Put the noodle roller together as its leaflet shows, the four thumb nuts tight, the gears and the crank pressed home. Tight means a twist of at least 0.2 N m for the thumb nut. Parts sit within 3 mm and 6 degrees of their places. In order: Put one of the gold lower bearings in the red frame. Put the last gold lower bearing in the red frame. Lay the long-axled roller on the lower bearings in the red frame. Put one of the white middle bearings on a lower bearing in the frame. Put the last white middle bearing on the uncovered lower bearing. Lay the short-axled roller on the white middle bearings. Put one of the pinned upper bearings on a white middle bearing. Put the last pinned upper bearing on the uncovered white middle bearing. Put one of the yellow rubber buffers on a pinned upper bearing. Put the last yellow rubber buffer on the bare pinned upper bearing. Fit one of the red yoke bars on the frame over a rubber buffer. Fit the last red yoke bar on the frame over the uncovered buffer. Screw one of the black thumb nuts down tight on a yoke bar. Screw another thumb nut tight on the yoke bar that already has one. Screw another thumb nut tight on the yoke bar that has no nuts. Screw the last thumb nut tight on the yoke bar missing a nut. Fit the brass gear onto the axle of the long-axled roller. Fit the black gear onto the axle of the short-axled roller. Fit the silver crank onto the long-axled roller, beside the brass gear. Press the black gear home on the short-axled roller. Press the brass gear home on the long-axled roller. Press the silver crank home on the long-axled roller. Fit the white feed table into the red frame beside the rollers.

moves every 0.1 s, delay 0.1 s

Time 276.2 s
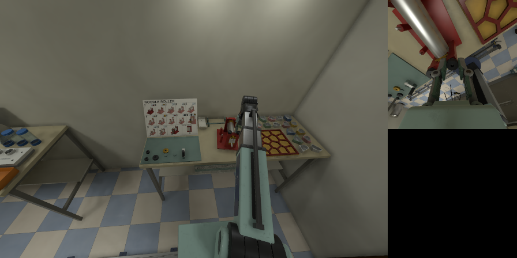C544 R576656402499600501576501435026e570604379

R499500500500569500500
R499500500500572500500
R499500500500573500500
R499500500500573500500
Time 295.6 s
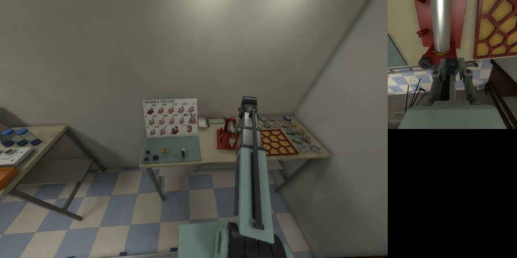C544 R576657402499600501600501500025e570604378

hold
hold
hold
R500500500500494500500
R500500500500483500500
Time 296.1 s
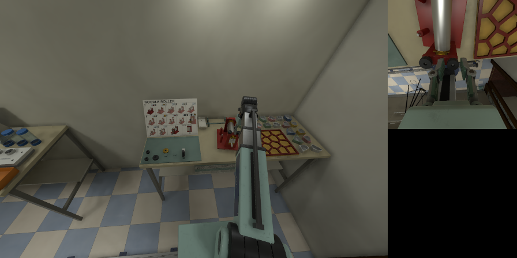C544 R576657402499600500600501501035e570604378

R500500500500468500500
R500500500499451500500
R501500500499439500500
R500500500499432500500
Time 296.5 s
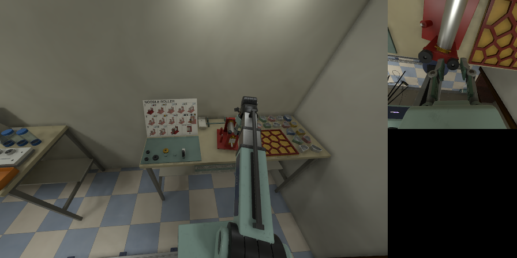C544 R576657402499600500594501535035e570604378

R500500500500429500500
R500500500500428500500
R500500500500428500500
R500500500500428500500
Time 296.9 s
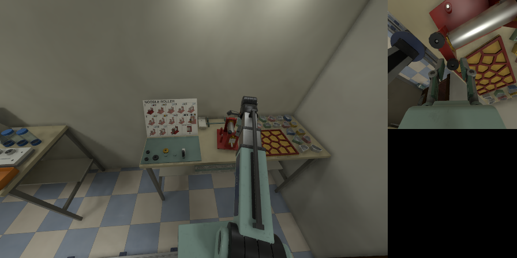C544 R576657403500600499536501593035e570604378

R500500500500428500500
R500500500500428500500
R500500500500428500500
R500499500500427500500
